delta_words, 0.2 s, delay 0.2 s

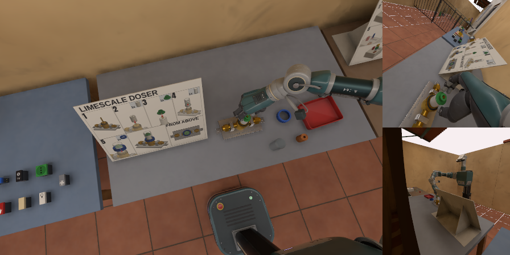R 204 705 246, -2 100 -3, -97 -2 -25, 35, tips 15 21 124, 24 69 125, 6 72 125, -10 41 63, -22 39 56. Base. Camera 832, -1 96 27, 100 1 0

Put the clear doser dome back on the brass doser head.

R up 27 tipaway 1 tipright 1 open 2t501500500i500504500m500500500r500500502l500500503 B500500500
